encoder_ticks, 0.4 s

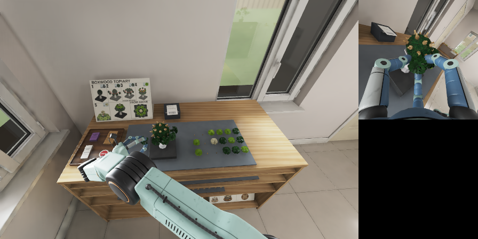R joints -39 71 54 100 -105 44, 564 192 948, 36 -93 -4, -93 -36 0, 32, tips 0 -24 146, 20 11 146, -22 13 146. Torso joints 269. Base. Head -20 42. Camera 52 182 1526, 70 -25 -67, -34 -94 0
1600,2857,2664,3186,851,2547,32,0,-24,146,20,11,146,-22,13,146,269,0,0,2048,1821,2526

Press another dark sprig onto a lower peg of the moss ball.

1608,2845,2692,3180,861,2563,17,0,-6,137,-3,-2,132,1,0,133,269,0,0,2048,1822,2527
